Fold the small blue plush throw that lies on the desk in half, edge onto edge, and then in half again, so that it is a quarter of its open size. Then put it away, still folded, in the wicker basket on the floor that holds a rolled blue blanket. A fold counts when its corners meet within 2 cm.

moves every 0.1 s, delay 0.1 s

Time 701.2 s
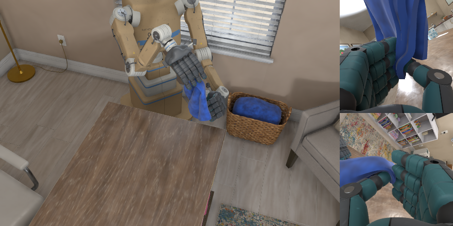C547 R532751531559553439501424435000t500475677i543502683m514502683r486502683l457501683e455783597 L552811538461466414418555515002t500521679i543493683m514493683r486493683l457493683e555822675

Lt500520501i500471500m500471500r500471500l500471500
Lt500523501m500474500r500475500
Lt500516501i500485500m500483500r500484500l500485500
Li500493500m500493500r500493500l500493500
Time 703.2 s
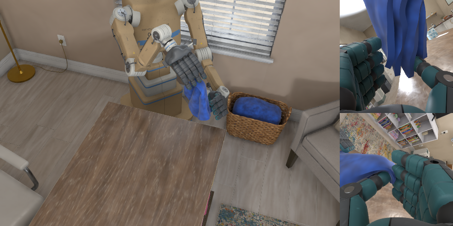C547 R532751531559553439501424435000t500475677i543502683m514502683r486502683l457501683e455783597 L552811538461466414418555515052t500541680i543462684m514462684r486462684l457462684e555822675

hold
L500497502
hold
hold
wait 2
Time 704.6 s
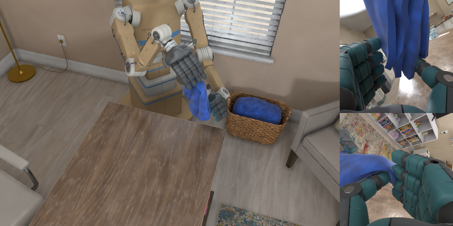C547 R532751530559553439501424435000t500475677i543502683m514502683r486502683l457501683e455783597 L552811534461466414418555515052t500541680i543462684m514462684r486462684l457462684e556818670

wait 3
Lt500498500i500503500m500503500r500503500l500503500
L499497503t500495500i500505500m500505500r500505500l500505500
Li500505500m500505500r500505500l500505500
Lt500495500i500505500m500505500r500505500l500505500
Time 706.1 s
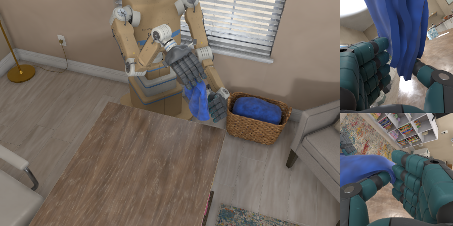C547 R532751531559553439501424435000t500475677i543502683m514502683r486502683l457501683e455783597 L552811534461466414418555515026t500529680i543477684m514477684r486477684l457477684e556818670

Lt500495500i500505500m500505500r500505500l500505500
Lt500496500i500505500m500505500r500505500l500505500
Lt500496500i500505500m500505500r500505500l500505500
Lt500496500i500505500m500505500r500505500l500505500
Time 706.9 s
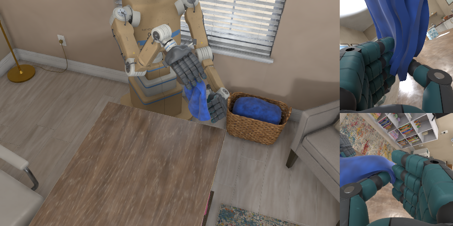C547 R532751530559553439501424435000t500475677i543502683m514502683r486502683l457501683e455783597 L552811534461466414418555515008t500521680i543488684m514488684r486488684l457488684e556818670

Lt500495500i500506500m500506500r500506500l500506500
Lt500500499i500507499m500501499r500507499l500507499
Lt500495498i500504498m500504498r500504498l500504498
Lt500485494i500507497m500507497r500507497l500507497
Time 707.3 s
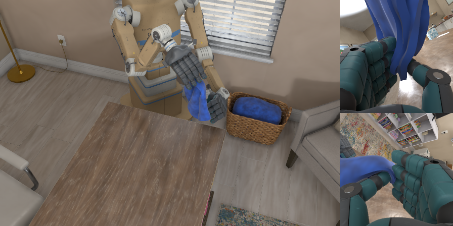C547 R532751530559553439501424435000t500475677i543502683m514502683r486502683l457501683e455783597 L552811534461466414418555515005t500522681i543491684m514491685r486491684l457491684e556818670

Lt500475490i500511495m500511495r500511495l500511495
Lt500472488i500512495m500512495r500512495l500512495
hold
L498498503t500474488
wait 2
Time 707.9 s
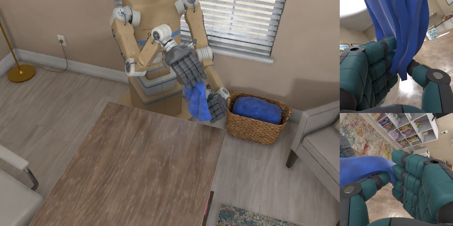C547 R532751531559553439501424435000t500475677i543502683m514502683r486502683l457501683e455783597 L552811534461466414418555515002t500520680i543492684m514492684r486492684l457492684e556818670

L499498503
hold
L498497503
L498497503
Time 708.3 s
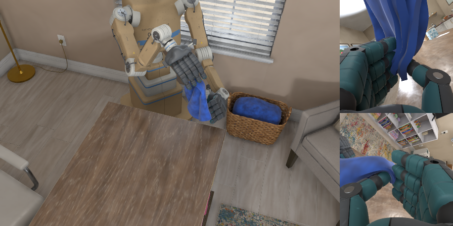C547 R532751530559553439501424435000t500475677i543502683m514502683r486502683l457501683e455783597 L551811534461466414418555515002t500520680i543492684m514492684r486492684l457492684e555818670

hold
L499498504
hold
L498498503
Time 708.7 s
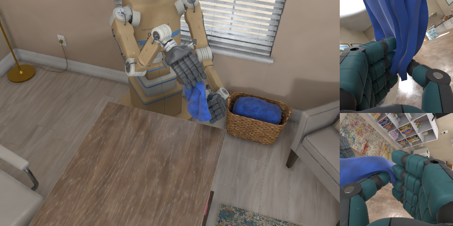C547 R532751531559553439501424435000t500475677i543502683m514502683r486502683l457501683e455783597 L551811534461466414418555515002t500520680i543492684m514492684r486492684l457492684e555819671

hold
L498498503
hold
L499498503
L499498503
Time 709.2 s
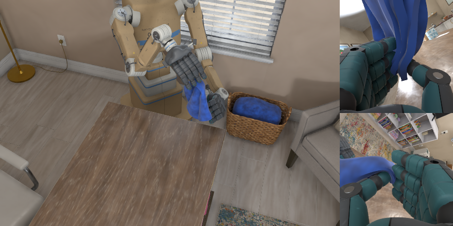C547 R532751530559553439501424435000t500475677i543502683m514502683r486502683l457501683e455783597 L551811534461466414418555515002t500520680i543492684m514492684r486492684l457492684e555819671

hold
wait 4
L499498503t500479490i500507496m500507496r500507496l500507496
Lt500503499i500484502m500484502r500484502l500484502
L498498503t500533502i500458502m500458502r500458502l500458502
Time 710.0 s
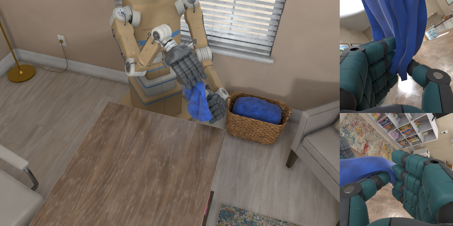C547 R532751530559553439501424435000t500475677i543502683m514502683r486502683l457501683e455783597 L550812534461466414418555515004t500520680i543489684m514489684r486489684l457489684e555818671

Lt500548501i500452501m500452501r500452501l500452501
L498497504t500546500i500463499m500462499r500463499l500463499
L498497504t500530498i500480498r500480498l500480498
L498498503i500488498m500488498r500488498l500488498
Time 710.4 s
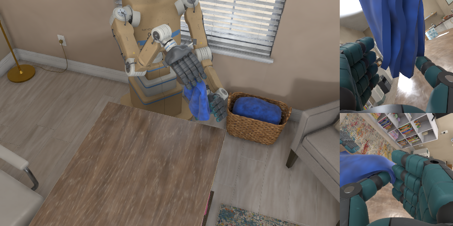C547 R532751531559553439501424435000t500475677i543502683m514502683r486502683l457501683e455783597 L550812534461466414418555515092t500561682i543443685m514443685r486443685l457443685e554819671

hold
L498498503t500503499
hold
L498498503
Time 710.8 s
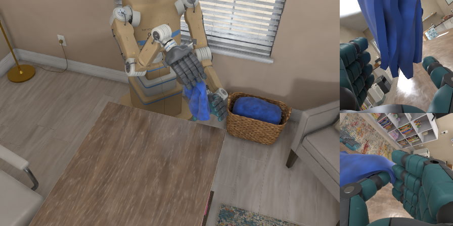C547 R532751530559553439501424435000t500475677i543502683m514502683r486502683l457501683e455783597 L549812534461466414418555515105t500567680i543436684m514436684r486436684l457436684e554819671

hold
hold
hold
hold
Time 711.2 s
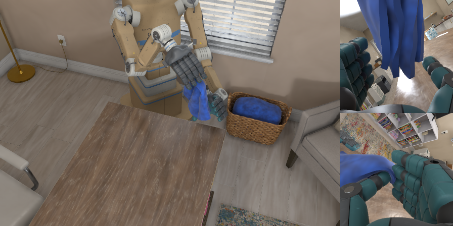C547 R532751530559553439501424435000t500475677i543502683m514502683r486502683l457501683e455783597 L549812534461466414418555515105t500567680i543436684m514436684r486436684l457436684e554819671

hold
hold
hold
hold
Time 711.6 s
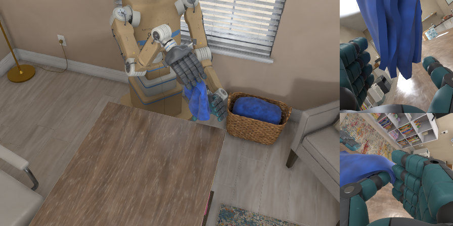C547 R532751530559553439501424435000t500475677i543502683m514502683r486502683l457501683e455783597 L549812534461466414418555515105t500567680i543436684m514436684r486436684l457436684e554819671

hold
hold
hold
hold
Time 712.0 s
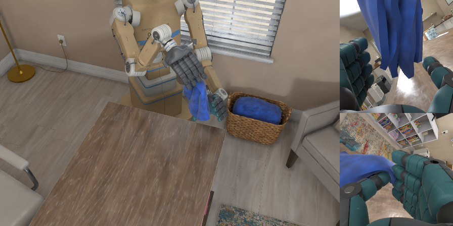C547 R532751530559553439501424435000t500475677i543502683m514502683r486502683l457501683e455783597 L549812534461466414418555515105t500567680i543436684m514436684r486436684l457436684e554819671

hold
hold
hold
hold
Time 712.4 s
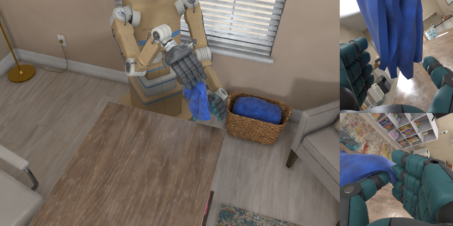C547 R532751531559553439501424435000t500475677i543502683m514502683r486502683l457501683e455783597 L549812534461466414418555515105t500567680i543436684m514436684r486436684l457436684e554819671

hold
hold
hold
hold
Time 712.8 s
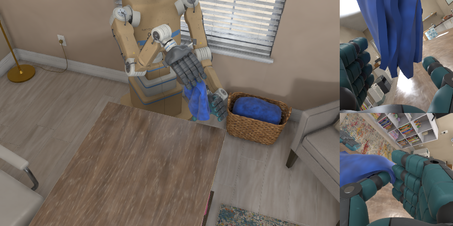C547 R532751531559553439501424435000t500475677i543502683m514502683r486502683l457501683e455783597 L549812534461466414418555515105t500567680i543436684m514436684r486436684l457436684e554819671

hold
hold
hold
hold
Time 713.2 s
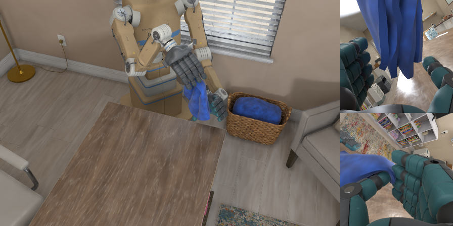C547 R532751531559553439501424435000t500475677i543502683m514502683r486502683l457501683e455783597 L549812534461466414418555515105t500567680i543436684m514436684r486436684l457436684e554819671

hold
hold
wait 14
L503497505
L508498507
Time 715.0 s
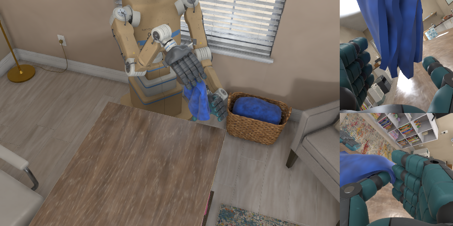C547 R532751530559553439501424435000t500475677i543502683m514502683r486502683l457501683e455783597 L550812534461466414418555515105t500567680i543436684m514436684r486436684l457436684e554819671

L512498508
L513497508
L513497508
L513497508
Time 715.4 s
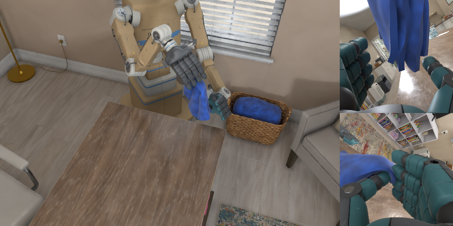C547 R532751531559553439501424435000t500475677i543502683m514502683r486502683l457501683e455783597 L555812537461466414418555515105t500567680i543436684m514436684r486436684l457436684e558819673

L512497508
L509497507
L504497505
hold
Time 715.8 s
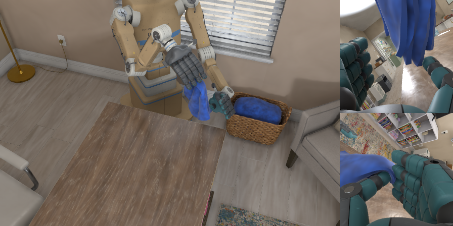C547 R532751531559553439501424435000t500475677i543502683m514502683r486502683l457501683e455783597 L560812538461466414418555515105t500567680i543436684m514436684r486436684l457436684e560820674

hold
hold
L498496501
L497494499
L496493498
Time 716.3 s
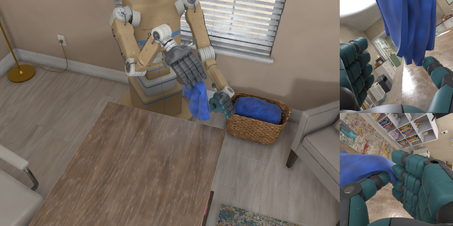C547 R532751531559553439501424435000t500475677i543502683m514502683r486502683l457501683e455783597 L559812538461466414418555515105t500567680i543436684m514436684r486436684l457436684e560819673

L495493498
L495493498
L496493498
L496493498
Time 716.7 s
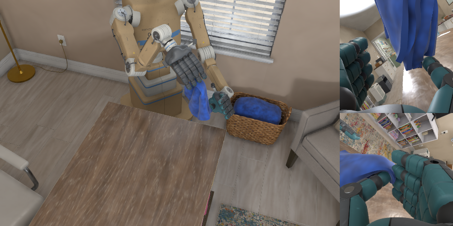C547 R532751531559553439501424435000t500475677i543502683m514502683r486502683l457501683e455783597 L558810536461466414418555515105t500567680i543436684m514436684r486436684l457436684e559817671

L496494499
hold
L499497503
hold
hold
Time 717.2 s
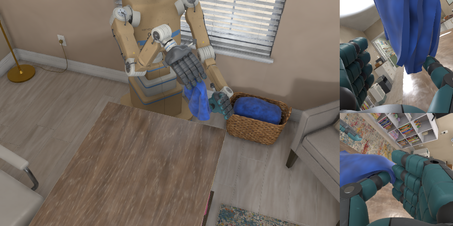C547 R532751531559553439501424435000t500475677i543502683m514502683r486502683l457501683e455783597 L557809535461466414418555515105t500567680i543436684m514436684r486436684l457436684e559817671

hold
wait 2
L498498503t500495500i500503500m500503500r500503500l500503500
L497499503i500504500m500504500r500504500l500504500
L496499503t500495500
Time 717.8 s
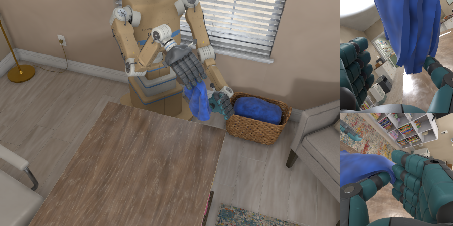C547 R532751531559553439501424435000t500475677i543502683m514502683r486502683l457501683e455783597 L557809535461466414418555515103t500566680i543437684m514437684r486437684l457437684e559817671

L496499503t500495500i500504500m500504500r500504500l500504500
L496499504t500495500i500504500m500504500r500504500l500504500
L497499504t500495500i500504500m500504500r500504500l500504500
L497499503t500495500i500504500m500504500r500504500l500504500
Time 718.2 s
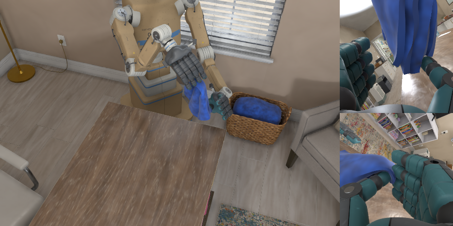C547 R532751531559553439501424435000t500475677i543502683m514502683r486502683l457501683e455783597 L556810535461466414418555515093t500561680i543442684m514442684r486442684l457442684e558818671

L496498503t500495500i500504500m500504500r500504500l500504500
L496498503t500495500i500504500m500504500r500504500l500504500
L497499504t500495500i500504500m500504500r500504500l500504500
L497499504t500495500i500505500m500505500r500505500l500505500
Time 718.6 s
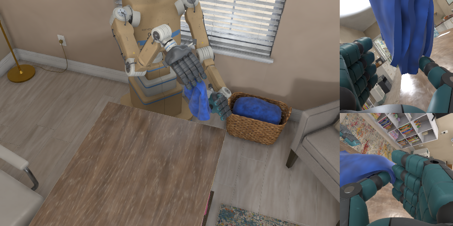C547 R532751531559553439501424435000t500475677i543502683m514502683r486502683l457501683e455783597 L554811535461466414418555515085t500557680i543446684m514446684r486446684l457446684e557818671

L497499503t500495500i500505500m500505500r500505500l500505500
L496499503t500495500i500505500m500505500r500505500l500505500
L496499504t500495500i500505500m500505500r500505500l500505500
L497499505t500495500i500505500m500505500r500505500l500505500
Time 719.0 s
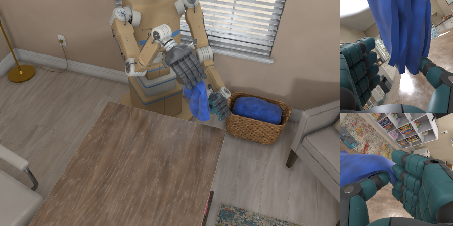C547 R532751530559553439501424435000t500475677i543502683m514502683r486502683l457501683e455783597 L553811535461466414418555515075t500552680i543451684m514451684r486451684l457451684e556819672

L497499505t500495500i500505500m500505500r500505500l500505500
L497500505t500495500i500505500m500505500r500505500l500505500
L497499504t500495500i500506500m500506500r500506500l500506500
L497499504t500495500i500506500m500506500r500506500l500506500
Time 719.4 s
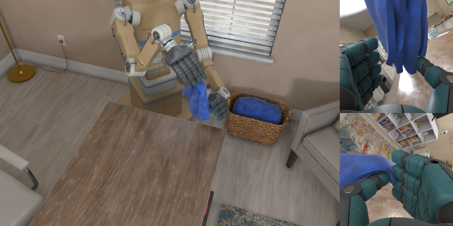C547 R532751531559553439501424435000t500475677i543502683m514502683r486502683l457501683e455783597 L552812536461466414418555515065t500547680i543457684m514457684r486457684l457457684e556820673

L496499505t500495500i500506500m500506500r500506500l500506500
L497500505t500495500i500506500m500506500r500506500l500506500
L497499505t500495500i500506500m500506500r500506500l500506500
L497499505t500495500i500506500m500506500r500506500l500506500
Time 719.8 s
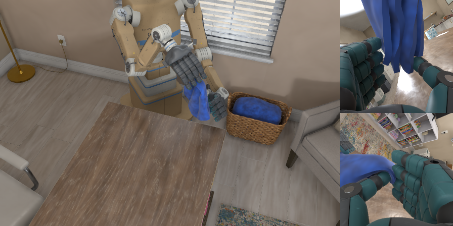C547 R532751531559553439501424435000t500475677i543502683m514502683r486502683l457501683e455783597 L551813537461466414418555515053t500543680i543464684m514464684r486464684l457464684e555822674

L497499504t500495500i500506500m500506500r500506500l500506500
L497499504t500495500i500506500m500506500r500506500l500506500
L497499504t500495500i500506500m500506500r500506500l500506500
L497500504t500495500i500506500m500506500r500506500l500506500
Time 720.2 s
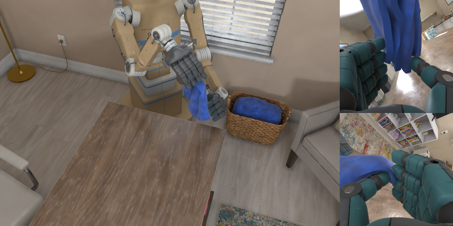C547 R532751531559553439501424435000t500475677i543502683m514502683r486502683l457501683e455783597 L550814538461466414418555515041t500538681i543471684m514471684r486471684l457471684e554823675

L497499503t500495500i500506500m500506500r500506500l500506500
L497499503t500495500i500506500m500506500r500506500l500506500
L497499503t500495500i500506500m500506500r500506500l500506500
Lt500495500i500506500m500506500r500506500l500506500
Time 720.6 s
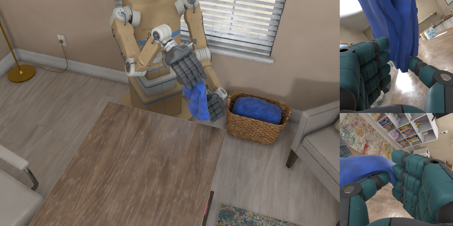C547 R532751530559553439501424435000t500475677i543502683m514502683r486502683l457501683e455783597 L549815538461466414418555515030t500533680i543478684m514478684r486478684l457478684e553823675

Lt500495500i500506500m500506500r500506500l500506500
Lt500495500i500506500m500506500r500506500l500506500
Lt500495500i500506500m500506500r500506500l500506500
Lt500495500i500506500m500506500r500506500l500506500
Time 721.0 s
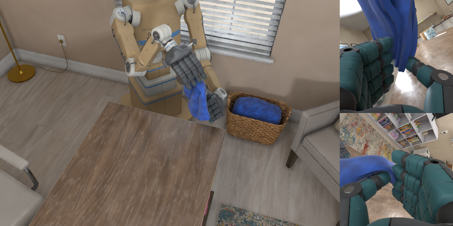C547 R532751531559553439501424435000t500475677i543502683m514502683r486502683l457501683e455783597 L549815538461466414418555515018t500528680i543485684m514485684r486485684l457485684e553823675

Lt500495500i500506500m500506500r500506500l500506500
Lt500495500i500506500m500506500r500506500l500506500
Lt500495500i500506499m500506499r500506499l500506499
Lt500495500i500506499m500506499r500506499l500506499
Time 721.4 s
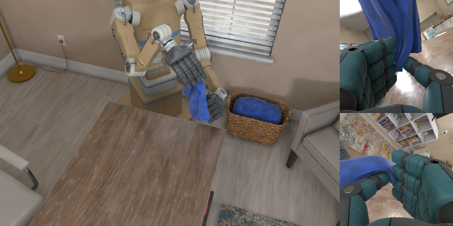C547 R532751531559553439501424435000t500475677i543502683m514502683r486502683l457501683e455783597 L549815538461466414418555515006t500524680i543491684m514491684r486491684l457491684e553823675

Lt500495500
Lt500495498i500502499m500502499r500502499l500502499
Lt500485494i500507497m500507497r500507497l500507497
Lt500477489i500511495m500511495r500511495l500511495
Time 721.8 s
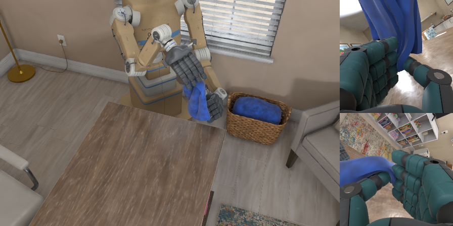C547 R532751530559553439501424435000t500475677i543502683m514502683r486502683l457501683e455783597 L549815538461466414418555515003t500522681i543493684m514493684r486493684l457493684e553823675

Lt500474488i500512495m500512495r500512495l500512495
hold
Lt500476489
hold
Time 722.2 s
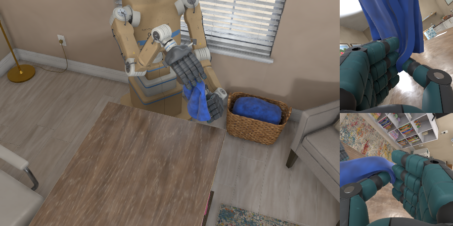C547 R532751530559553439501424435000t500475677i543502683m514502683r486502683l457501683e455783597 L549815538461466414418555515000t500521680i543496683m514496683r486496683l457496683e553823675

hold
hold
hold
hold
Lt500478490i500507496m500507496r500507496l500507496
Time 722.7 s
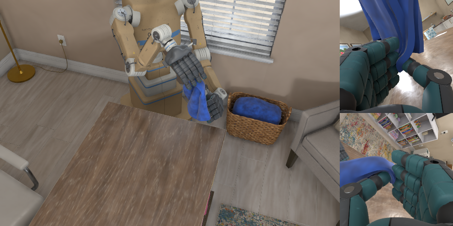C547 R532751531559553439501424435000t500475677i543502683m514502683r486502683l457501683e455783597 L549815538461466414418555515000t500521680i543496683m514496683r486496683l457496683e553823675

L500497502t500499499i500486502m500486502r500486502l500486502
Lt500533503i500461504m500461504r500461504l500461504
L501496503t500545503i500443502m500443502r500443502l500443502
L501496503t500553500i500453500m500451499r500453500l500453500
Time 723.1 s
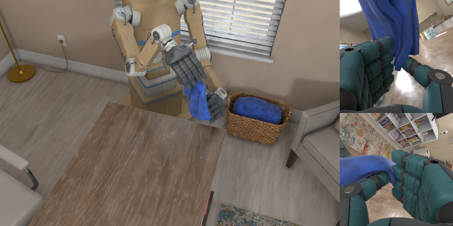C547 R532751530559553439501424435000t500475677i543502683m514502683r486502683l457501683e455783597 L549815538461466414418555515048t500538683i543464687m514464687r486464687l457464687e553823675

L501496502t500537498m500472498
L501496502t500522497i500483497m500483497r500483497l500483497
hold
L501496502i500493498m500493498r500493498l500493498
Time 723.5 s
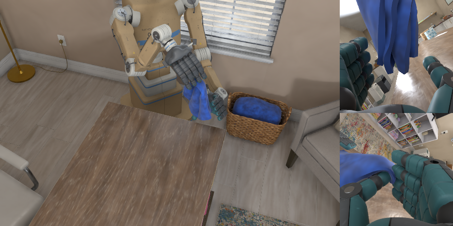C547 R532751531559553439501424435000t500475677i543502683m514502683r486502683l457501683e455783597 L550814538461466414418555515113t500571681i543432685m514432685r486432685l457432685e554823675

hold
L501496502
hold
L501496503
